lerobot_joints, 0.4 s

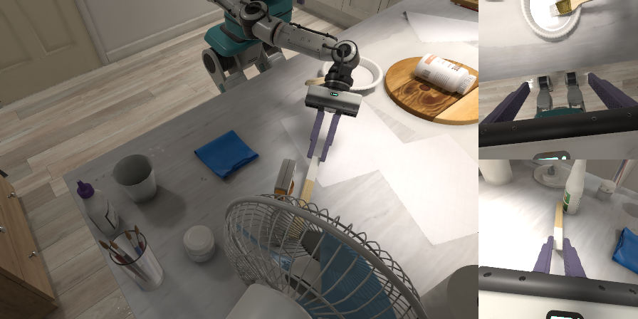R joints 85 11 -74 24 22 -77 -101, 757 -416 57, 40 -70 -59, -87 -49 0, 21. L joints 116 3 -75 80 114 -109 85, 371 -40 223, 0 0 -100, 0 -100 0, 128. Torso joints 227. Camera 1054 -862 658, -52 37 -77, 61 79 -4
{"right_j1.pos": 84.8, "right_j2.pos": 10.8, "right_j3.pos": -73.6, "right_j4.pos": 23.9, "right_j5.pos": 21.8, "right_j6.pos": -77.0, "right_j7.pos": -101.5, "right_grip.pos": 16, "left_j1.pos": 116.3, "left_j2.pos": 2.8, "left_j3.pos": -74.7, "left_j4.pos": 79.6, "left_j5.pos": 114.4, "left_j6.pos": -109.4, "left_j7.pos": 84.6, "left_grip.pos": 100, "t1.pos": 227.0}

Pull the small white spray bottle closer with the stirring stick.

{"right_j1.pos": 83.8, "right_j2.pos": 21.4, "right_j3.pos": -77.0, "right_j4.pos": 44.2, "right_j5.pos": 26.0, "right_j6.pos": -86.8, "right_j7.pos": -96.3, "right_grip.pos": 0, "left_j1.pos": 116.4, "left_j2.pos": 3.0, "left_j3.pos": -75.1, "left_j4.pos": 80.0, "left_j5.pos": 114.6, "left_j6.pos": -109.0, "left_j7.pos": 84.7, "left_grip.pos": 100, "t1.pos": 228.9}
